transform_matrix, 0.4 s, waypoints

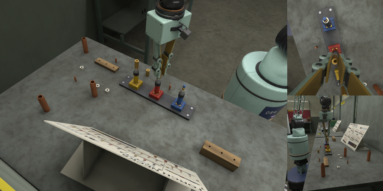R 0 -584 164, 1 0 -100, 39 -92 0, 17. Base. Camera 545 -819 699, -62 20 -76, 23 97 6
matrix: 0.922 0.387 0.006 0.000 0.387 -0.922 0.003 -0.584 0.007 -0.001 -1.000 0.164; gripper: 0.017
base: 0.000 0.000 0.000

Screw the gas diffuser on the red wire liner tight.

matrix: 0.959 -0.283 0.006 0.000 -0.283 -0.959 -0.001 -0.584 0.006 -0.001 -1.000 0.163; gripper: 0.000
